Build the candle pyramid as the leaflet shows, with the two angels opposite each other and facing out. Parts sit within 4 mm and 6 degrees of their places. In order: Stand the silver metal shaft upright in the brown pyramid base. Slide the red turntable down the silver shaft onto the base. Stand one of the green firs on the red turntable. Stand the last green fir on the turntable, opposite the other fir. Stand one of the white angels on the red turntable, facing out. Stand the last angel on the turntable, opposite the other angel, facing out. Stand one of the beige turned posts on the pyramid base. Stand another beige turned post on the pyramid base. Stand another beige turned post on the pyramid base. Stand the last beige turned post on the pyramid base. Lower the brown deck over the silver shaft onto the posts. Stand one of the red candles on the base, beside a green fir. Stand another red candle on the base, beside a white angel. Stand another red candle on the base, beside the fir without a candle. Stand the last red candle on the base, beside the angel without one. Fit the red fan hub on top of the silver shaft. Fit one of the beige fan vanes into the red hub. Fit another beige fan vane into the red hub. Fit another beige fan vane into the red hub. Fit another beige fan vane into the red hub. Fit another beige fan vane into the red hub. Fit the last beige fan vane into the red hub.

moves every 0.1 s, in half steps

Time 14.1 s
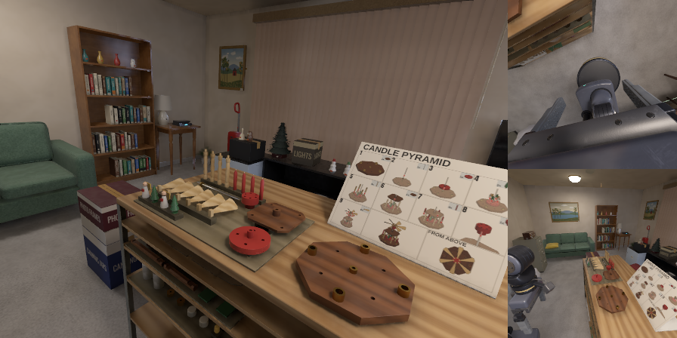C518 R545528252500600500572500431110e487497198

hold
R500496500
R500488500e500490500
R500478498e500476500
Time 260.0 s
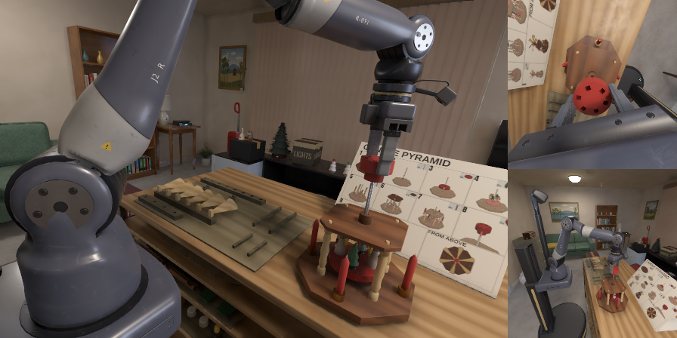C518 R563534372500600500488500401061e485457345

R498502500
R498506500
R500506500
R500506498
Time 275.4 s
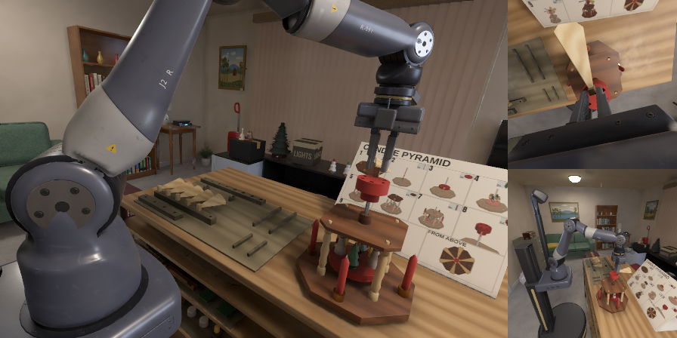C518 R565534376500600500581500441016e488460347

R483472508
R463486517
R441504531
R424520542498500500500
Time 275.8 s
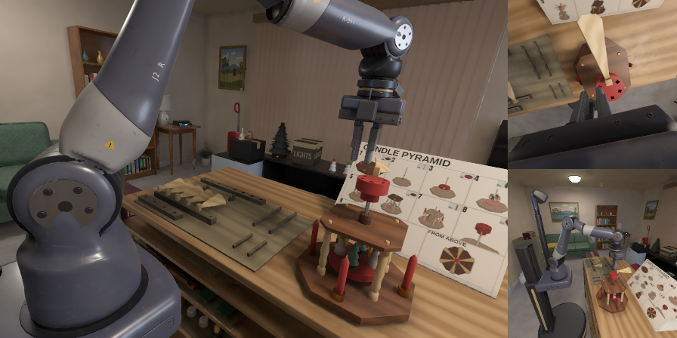C518 R558532380500600500581500441016e482456348

R415532545
R413538547
R413540547500500502500
R413542547500502502500
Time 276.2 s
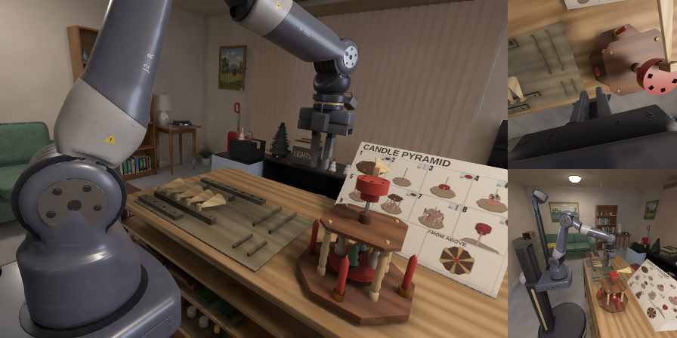C518 R537542392500600499580499441016e473453350

R411542547
R413540547
R413540547500500502500
R413542547
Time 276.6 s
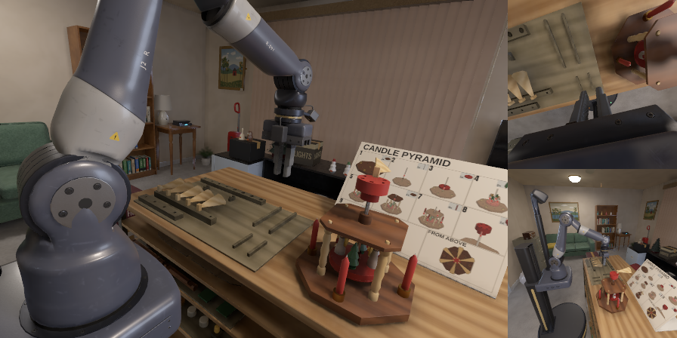C518 R518551403499600498580499440016e466451352

R413542547
R413542547
R413540545500502502500
R411542545
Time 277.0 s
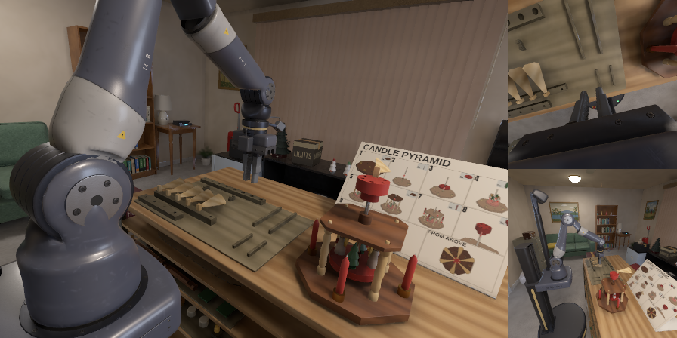C518 R499560413499600497579499439016e462452358

R413542547
R413542547
R413542547
R413542547500502502500
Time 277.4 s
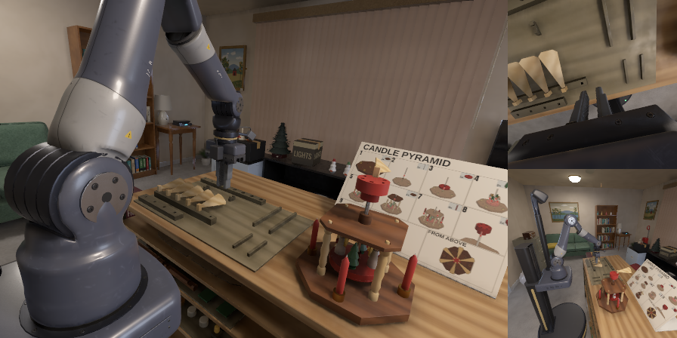C518 R480570424499600497579499439016e458454367

R419542546
R426544541
R441542533502500502500
R459536523
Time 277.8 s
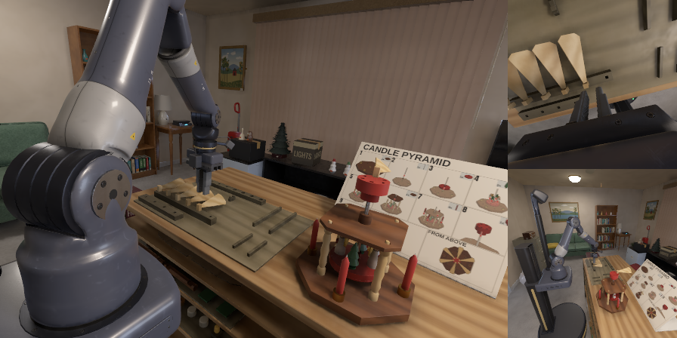C518 R465580432498600497579500439016e453459377

R476528513
R487522504
R494518501
R498514500
